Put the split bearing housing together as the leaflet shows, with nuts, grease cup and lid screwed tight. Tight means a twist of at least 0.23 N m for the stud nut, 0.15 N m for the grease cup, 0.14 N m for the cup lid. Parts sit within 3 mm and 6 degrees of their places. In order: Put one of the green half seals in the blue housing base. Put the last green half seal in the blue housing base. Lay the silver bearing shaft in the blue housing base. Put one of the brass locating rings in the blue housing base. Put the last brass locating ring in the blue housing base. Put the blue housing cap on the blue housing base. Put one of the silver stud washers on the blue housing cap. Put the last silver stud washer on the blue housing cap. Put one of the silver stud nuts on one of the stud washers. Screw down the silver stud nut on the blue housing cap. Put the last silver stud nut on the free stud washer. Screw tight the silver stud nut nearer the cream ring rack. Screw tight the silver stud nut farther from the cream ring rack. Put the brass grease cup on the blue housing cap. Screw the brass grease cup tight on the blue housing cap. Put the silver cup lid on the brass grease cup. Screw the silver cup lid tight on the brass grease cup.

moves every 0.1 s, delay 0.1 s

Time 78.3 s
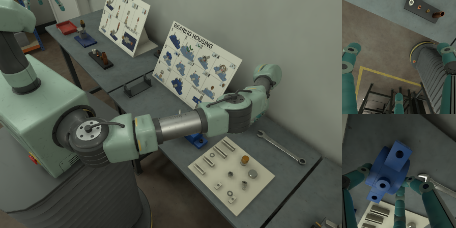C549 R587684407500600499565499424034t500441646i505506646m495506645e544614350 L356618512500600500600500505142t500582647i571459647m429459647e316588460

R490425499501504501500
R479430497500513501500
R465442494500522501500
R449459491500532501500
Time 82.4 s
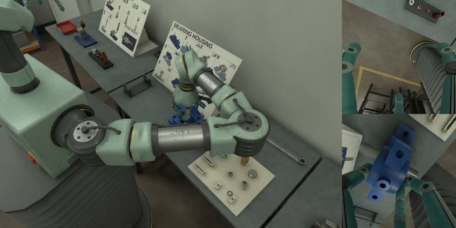C549 R516668394498600503423501436034t500441646i505506646m495506646e547610329 L356618512500600500600500505142t500582647i571459647m429459647e316588461

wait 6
R499496499
hold
hold
R499497499
R499499499501499500500
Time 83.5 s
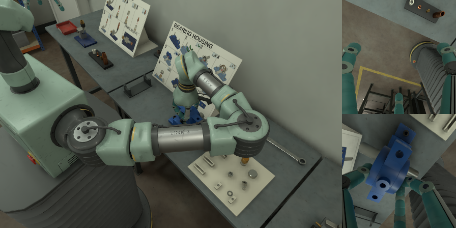C549 R516668394498600503423501436034t500441646i505506646m495506646e547610329 L356618512500600500600500505142t500582647i571459647m429459647e316588461

R499501500
R499502500
R500502500
R499502500
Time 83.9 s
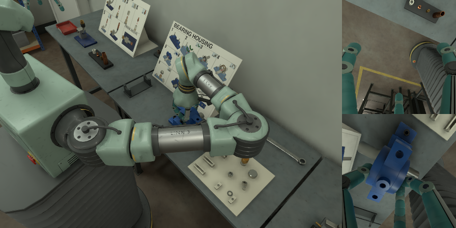C549 R516670395498600503424500435034t500441646i505506646m495506646e547611329 L356618512500600500600500505142t500582647i571459647m429459647e316588461

R499502499
R499502499
R499502499
R499502500
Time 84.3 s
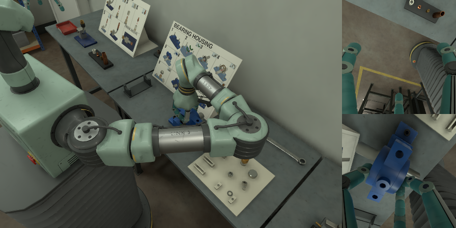C549 R516672395498600503424500435034t500441646i505506646m495506646e547612329 L356618512500600500600500505142t500582647i571459647m429459647e316588461

R499502500
R499502499
R498504499
R498504499501500500500
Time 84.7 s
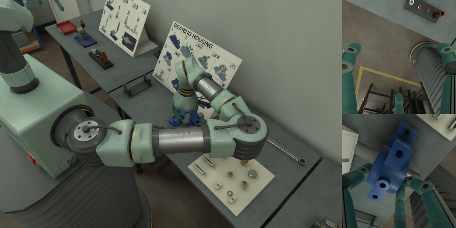C549 R516674395498600504424501435034t500441646i506505646m495506646e547614329 L356618512500600500600500505142t500582647i571459647m429459647e316588461

R498503500
R498502500
R499502500
R499503499
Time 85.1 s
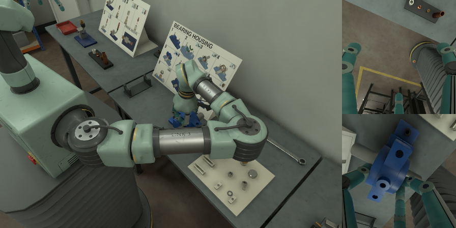C549 R516676395497600504423500436034t500441646i506505646m495506645e547615329 L356618512500600500600500505142t500582647i571459647m429459647e316588461

R499504499
R499504499
R499504499
R500503499
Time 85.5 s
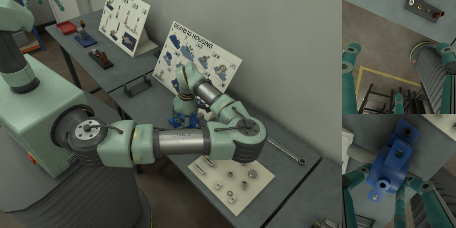C549 R516679395497600504423500436034t500441646i506505646m495506646e547616329 L356618512500600500600500505142t500582647i571459647m429459647e316588461

R499503499
R499503499
R499503499
R498505499
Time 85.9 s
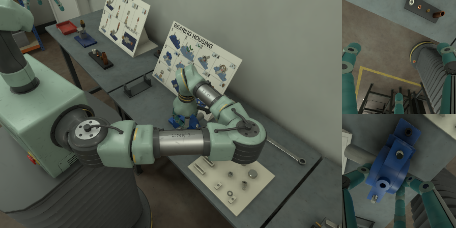C549 R516680395498600504423501436033t500441646i506505646m496506645e547617329 L356618512500600500600500505142t500582647i571459647m429459647e316588461

R500496499501500499500
Rm523484480
hold
R499496499
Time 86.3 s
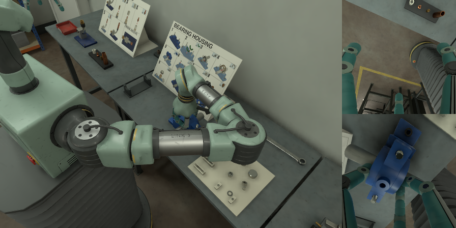C549 R516680395498600504423501436033t500441646i506505646m496506645e547617329 L356618512500600500600500505142t500582647i571459647m429459647e316588461

R499496499
hold
R499499499500499500500t500524498i479486483m520486483
Rt500510500i490494494m509494494
Rt500499500i501500500m499500500
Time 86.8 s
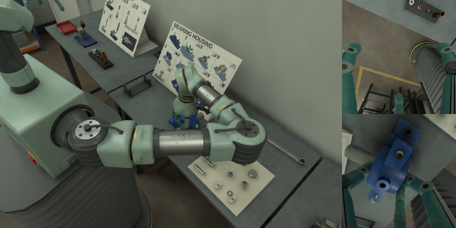C549 R516680395498600504423501436034t500441646i506506646m495506645e547617329 L356618512500600500600500505142t500582647i571459647m429459647e316588461

R499499499500500500500t500498500i501501500m499501500
Rt500497500i502501500m498501500
Rt500497500i503501499m497501499
Rt500490500i514507500m485507500
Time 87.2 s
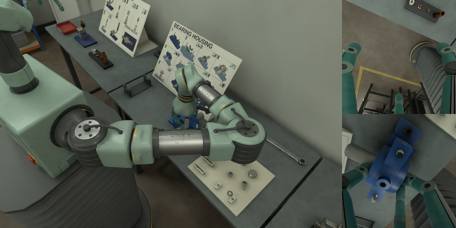C549 R516680395498600504424501436041t500437646i508508646m493508646e547617329 L355618512500600500600500505142t500582647i571459647m429459647e316588461

Rt500487500i530515500m471514500
Rt500486501i540521501m459521501
Rt500490500i539521500m460521500
hold
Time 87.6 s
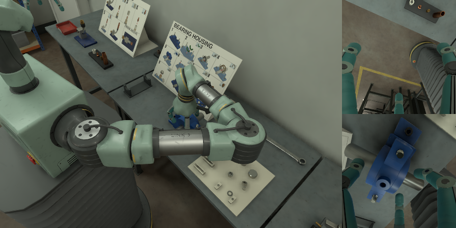C549 R516680395498600504424501436098t500422647i540524648m461523647e547617329 L356618512500600500600500505142t500582647i571459647m429459647e316588461

Rt500497500m487507499
Rt500499500
hold
Rt500501500
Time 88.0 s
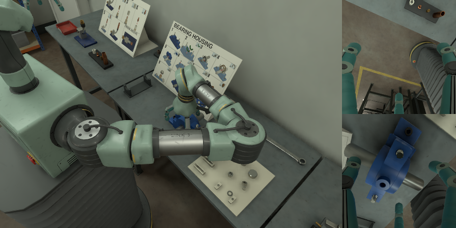C549 R516680395498600504424501436129t500418647i559534647m442534647e547617329 L356618512500600500600500505142t500582647i571459647m429459647e316588461

Rt500503500
Rt500505500
Rt500506500
Rt500506500
R500496499t500506500
R500482498t500507500
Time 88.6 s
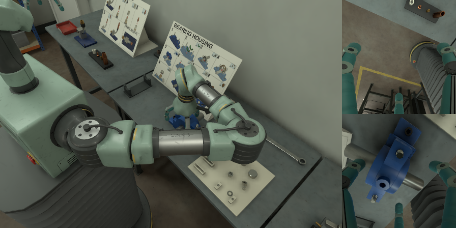C549 R516680395498600504424501436123t500427647i559534647m442534647e547617329 L356618512500600500600500505142t500582647i571459647m429459647e316588461

R501468496502501500500
R508458490506503500500
R517458484511506499500
R527468477516509499500
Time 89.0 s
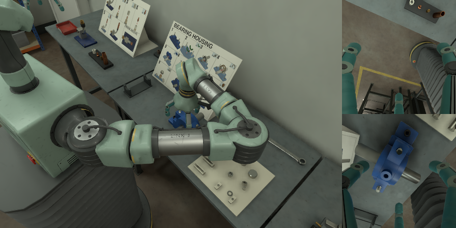C549 R517671394498600507423503437120t500432647i559534647m442534647e547614327 L356619512500600500600500505142t500582647i571459647m429459647e316588461

R534481473519511499500
R540496469521512500500
R543508468520512500500
R542518468517511500500
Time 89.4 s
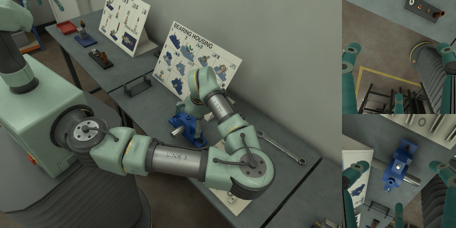C549 R529666385501595530415516450120t500432647i559534647m442534647e543616298 L356618512500600500600500505142t500582647i571459647m429459647e316588461

R539525471512509501500
R533528475507507501500
R527527480
R520523485502503500500
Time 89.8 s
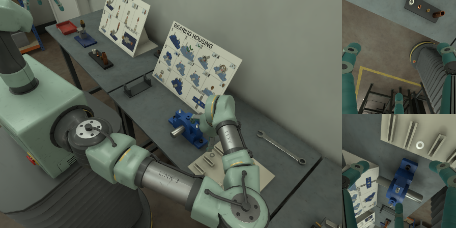C549 R540673378502592540411520459120t500432647i559534647m442534647e537619285 L356618512500600500600500505142t500582647i571459647m429459647e316588461

R514518489
R507511492
hold
hold
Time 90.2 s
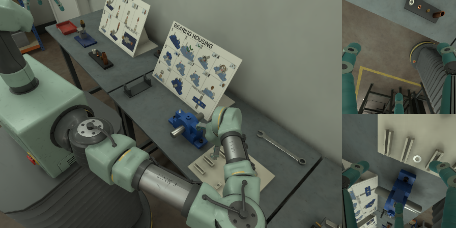C549 R544679375503591541410520461120t500432647i559534647m442534647e535620281 L356618512500600500600500505142t500582647i571459647m429459647e316587461

R500499499
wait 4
R500499500
hold
hold
R499499500
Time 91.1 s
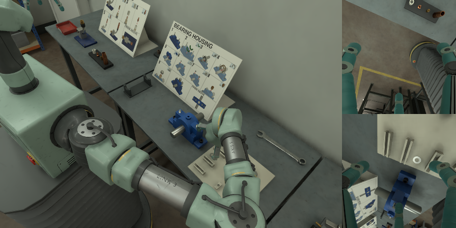C549 R545679375503591541410521461120t500432647i559534647m442534647e535620281 L356618512500600500600500505142t500582647i571459647m429459647e316587461

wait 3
Rt500499500i501500500m499501500
Rt500495500i504502500m495503500
Rt500491500i508505500m491505500
Rt500489500i510506500m489506500
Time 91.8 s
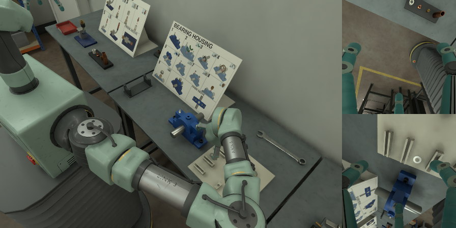C549 R545679375503591541410521461126t500429647i561535647m439536647e535620281 L356618512500600500600500505142t500582647i571459647m429459647e316587461

Rt500494500i508505500
Rt500495500i504502500
hold
hold
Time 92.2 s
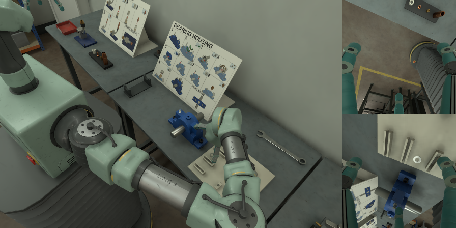C549 R545679375503591541410521461142t500419647i571541647m429541647e535620281 L356618512500600500600500505142t500582647i571459647m429459647e316587461

R500499499t500501500i499500500m501500500
R500502500t500510500i492495500m508495500
R500505500t500512500i490494500m510494500
R500507501t500510499i491494499m510494499
R501508501t500507499i491495499m509495499
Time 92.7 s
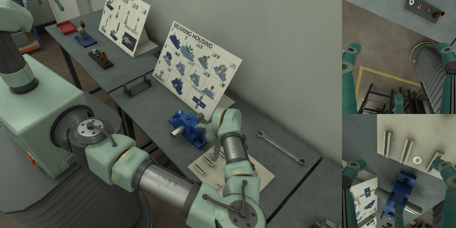C549 R545680375503591541410521461126t500430647i561535647m437536646e535620281 L356618512500600500600500505142t500582647i571459647m429459647e316587461

R501509500t500505500i490495500m512493501
R500511500t500505500i489494500m515492502
R501513500t500506500i489494500m516491502
R502516500t500507500i490494500
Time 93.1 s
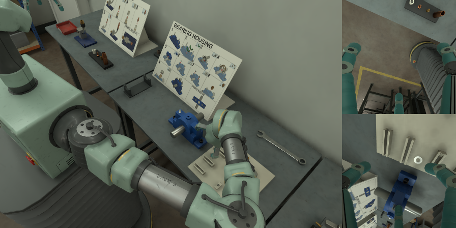C549 R544681376501590543410520461114t500436647i550529647m437535644e535620281 L355618512500600500600500505142t500582647i571459647m429459647e317587461

R503518500t500507500i489494500m517492503
R502519499t500506500i489494500m519491504
R502521499t500506500i490494500
R501523499t500506500i490494500
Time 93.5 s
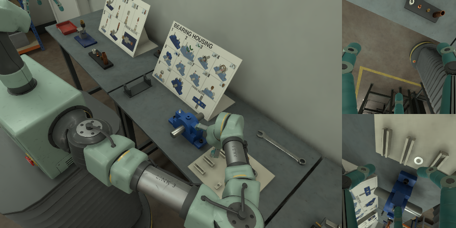C549 R545683376499589546410519461099t500445647i536521647m433535642e535620281 L355618512500600500600500505142t500582647i571459647m429459647e317587461

R502525500t500506500i490494500
R501526500t500505500i496497500m523492505
R500528500t500505500i496498500
R497529500t500508500i498499500m515497507
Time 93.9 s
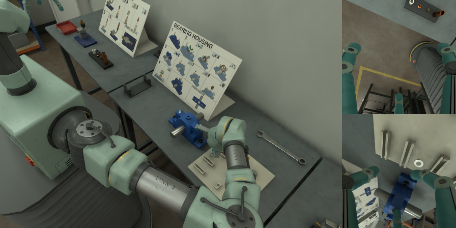C549 R546684375500588548411521460093t500452647i528516647m426537638e534621280 L355618511500600500600500505142t500582647i571459647m429459647e317587461

R494530501t500511500
R491531502t500512500m519495509
R487530504m521495510
Rt500504498i492495497m533487512
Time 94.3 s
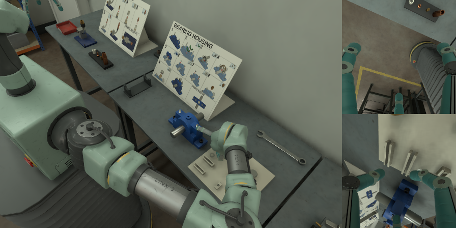C549 R550686374504586551412526462094t500465647i527516646m411545634e534621279 L355618511500600500600500505142t500582647i571459647m429459647e317587461

Rt500510496i482490493m547479514
Rt500517493i475485487m559471513
Rt500517494i479488488m561469513
Rt500511496i489493493m563468511
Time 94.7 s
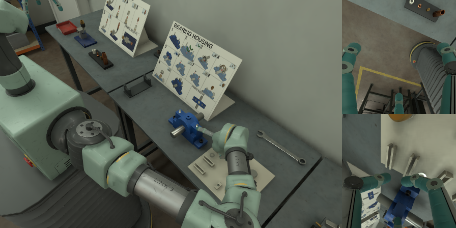C549 R551686374505586552412528462071t500478641i507504638m411548634e534621279 L355618511500600500600500505142t500582647i571459647m429459647e317587461

Rt500506499i498499500m563467510
Rm563466510
Rt500502500m564466509
Rt500503499m564465508
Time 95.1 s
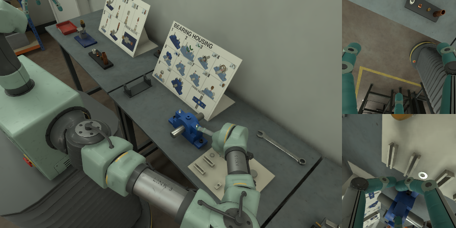C549 R551686375505585552412528462060t500487640i501501635m413548634e534621279 L354618511501600500600499505142t500582647i571459647m429459647e317587461

Rt500503499m565464508
Rt500503499
Rt500503499m565464507
Rm566463507
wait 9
Rm565463507
hold
hold
R476522504
R476516504
R476510504
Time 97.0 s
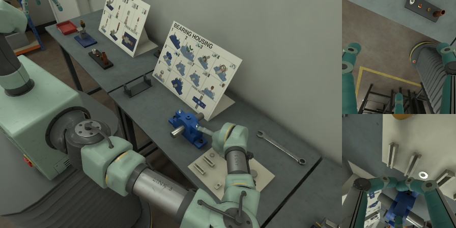C549 R551686375505585552412528462059t500489639i501502635m414548635e534621279 L354618511501600500600499505142t500582647i571459647m429459647e317587461

R479507503t500501500i501499501
R482504502t500500501i503500501
R487503500t500498501i505502503m552472503
R494505498t500481506i525513511m541480506
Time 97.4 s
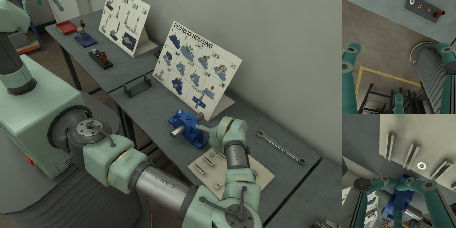C549 R545683377498588548411521459044t500488640i502502636m433535642e535620280 L355618512500600500600500505142t500582647i571459647m429459647e317587461

R500507497m542480502
Rm547478500
Rm556474495
Rm561472490
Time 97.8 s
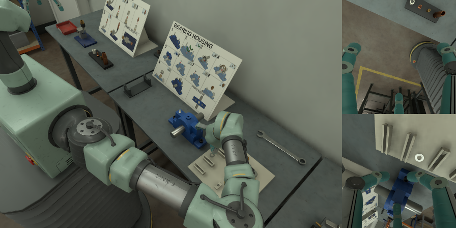C549 R543681377498589546410519460066t500471646i524514646m440529646e535620281 L355618512500600500600500505142t500582647i571459647m429459647e317587461

Rm560476487
Rm517495495
Rm485508505
Rm478511508
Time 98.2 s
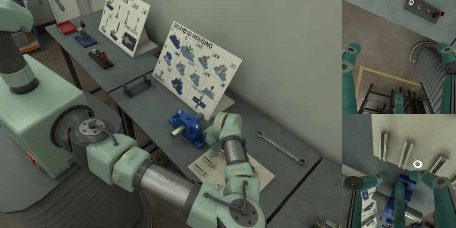C549 R545685376502591541410520461030t500470646i526515647m494505639e536621282 L357618512500600500600500505142t500582647i571459647m429459647e317587461

Rm484508505
Rm492504502
R501501500m496502501
R501506499
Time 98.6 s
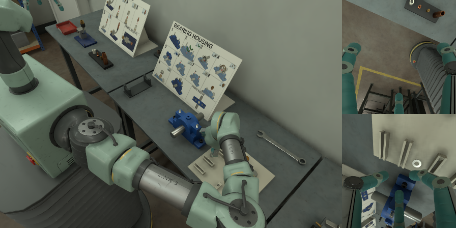C549 R544684376503591541410521461043t500470646i526515647m476515646e536621282 L355618512500600500600500505142t500582647i571459647m429459647e316587461

R501512499
R500517498
R500518499
R500516499
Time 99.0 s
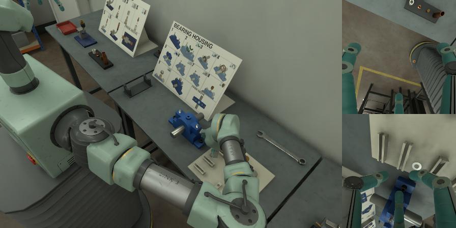C549 R545688376503591541410521461045t500470646i526515647m474515646e536622283 L356618512500600500600500505142t500582647i571459647m429459647e316587461

R500513499
R499508498
hold
hold
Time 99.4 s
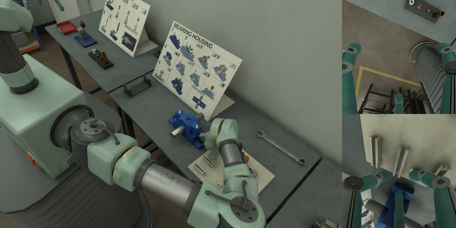C549 R545692376503591541410521461045t500470646i526515647m474515646e536622283 L356618512500600500600500505142t500582647i571459647m429459647e316587461

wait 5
R500500500i500501500
R500501500
hold
R499502499
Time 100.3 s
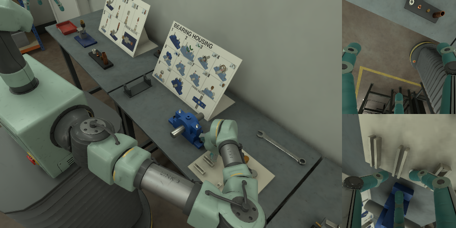C549 R545693376503591541410521461044t500470646i525515646m474515646e536622283 L356618512500600500600500505142t500582647i571459647m429459647e316587461

hold
Ri502501500
Ri503502501
Ri504502501
Ri504502502
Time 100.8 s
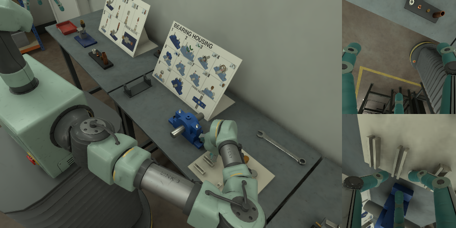C549 R545693376503591541410521461043t500470646i524514646m474515646e536623283 L356618512500600500600500505142t500582647i571459647m429459647e316587461

Ri505502502
R501500498i505503502
R503500496
R505500493i506503502
R506501491
R507501490i507503502
R507500490i507503502
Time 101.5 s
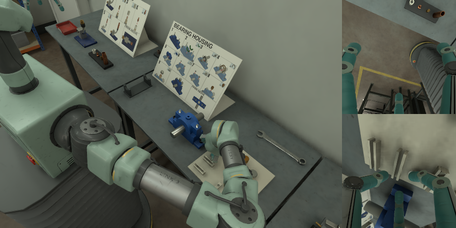C549 R546693374503591541410521461043t500470646i524515646m474515646e535622282 L356618512500600500600500505142t500582647i571459647m429459647e316587461

R508500490i508503503
R508501490
R508501490i509503503
R507501490
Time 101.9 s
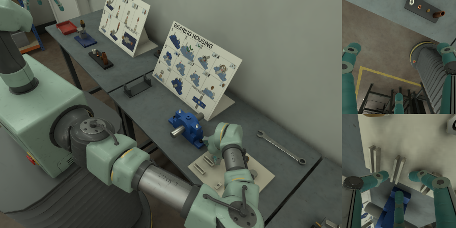C549 R548693372503591541410521461044t500470646i524515646m474515646e535622280 L356618512500600500600500505142t500582647i571459647m429459647e316587461

R507500490i510504503
R507501491
R506501492
Ri510504502
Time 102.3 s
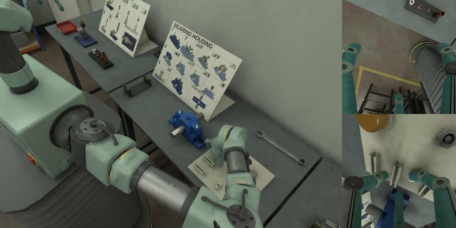C549 R550693369503591541410521461044t500470646i525515646m474515646e534621279 L356618512500600500600500505142t500582647i571459647m429459647e317587461

Ri511504502
R501501498
hold
Ri510504503
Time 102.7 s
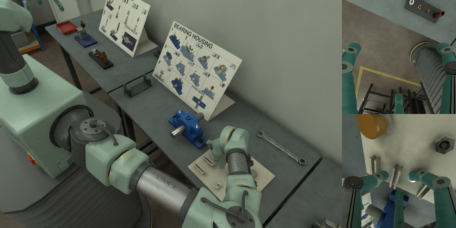C549 R551693368503591541410521461045t500470646i526515646m474515646e533621278 L356618512500600500600500505142t500582647i571459647m429459647e317587461

hold
R500497499i506503502
R500493501
R497492504i505503501
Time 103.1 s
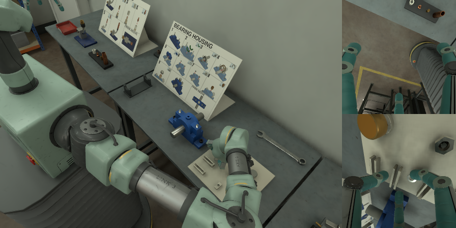C549 R551693368503591541410520461046t500470646i529516647m474515646e533621278 L356618512500600500600500505142t500582647i571459647m429459647e317587461

R494494508
R492499509i497499499
R493505507i494498498
R495506503
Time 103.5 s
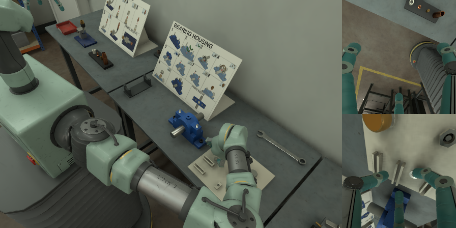C549 R550691370503591541410521461049t500470646i532518648m474515646e534621279 L356618512500600500600500505142t500582647i571459647m429459647e317587461

Ri496498499
hold
hold
hold
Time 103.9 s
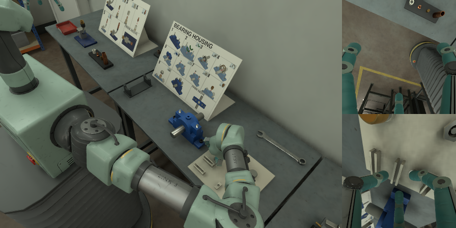C549 R549693371503591541410521461044t500469646i526515646m474515646e534621280 L356618512500600500600500505142t500582647i571459647m429459647e316587461

Ri501501501
hold
R500500500
Ri502502501
R500500499
R502501497i503502501
R503501495
R505500493
R505500492i505502501
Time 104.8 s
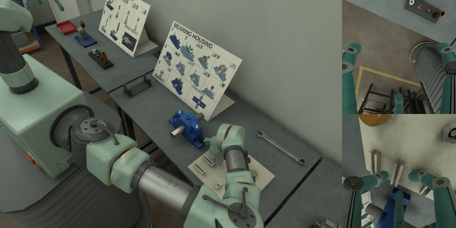C549 R550693370503591541410521461043t500469646i524515646m474515646e534621279 L356618512500600500600500505142t500582647i571459647m429459647e316587461

R505500492i505502502
R505501492i505502502
R505501492i506502502
R505501492
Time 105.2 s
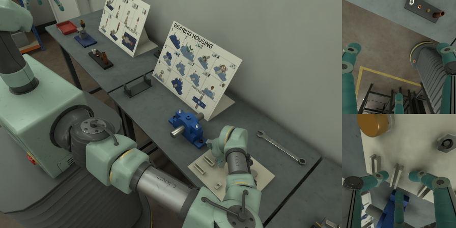C549 R551693368503591541410521461043t500469646i524515646m474515646e533621278 L356618512500600500600500505142t500582647i571459647m429459647e317587461

R506500492i507503502
R506501492
R506501492i508503502
R505501492
